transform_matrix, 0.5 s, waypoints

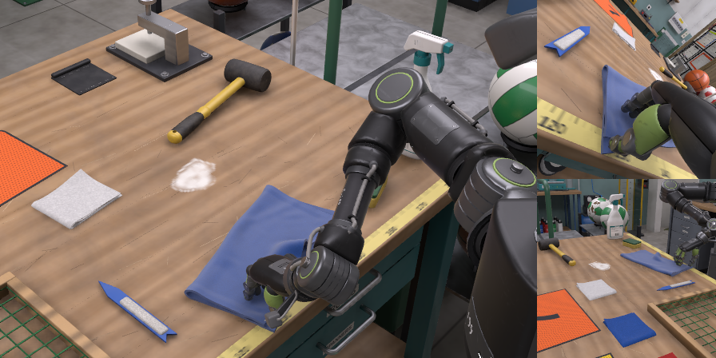R 372 -259 24, 8 -13 -99, 52 -84 15, 42, tips 16 20 113, 25 77 114, 6 80 114, -11 81 111, -28 82 98. Camera 427 651 977, -5 -79 -61, -100 5 2
matrix: 0.849 0.522 0.082 0.372 0.528 -0.839 -0.130 -0.259 0.000 0.154 -0.988 0.024; gripper: 0.042; thumb: 0.016 0.020 0.113; index: 0.025 0.077 0.114; middle: 0.006 0.080 0.114; ring: -0.011 0.081 0.111; little: -0.028 0.082 0.098

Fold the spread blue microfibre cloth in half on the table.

matrix: 0.849 0.527 0.033 0.373 0.528 -0.847 -0.065 -0.260 -0.007 0.072 -0.997 0.023; gripper: 0.041; thumb: 0.016 0.021 0.113; index: 0.025 0.078 0.114; ring: -0.011 0.079 0.111; little: -0.027 0.080 0.098
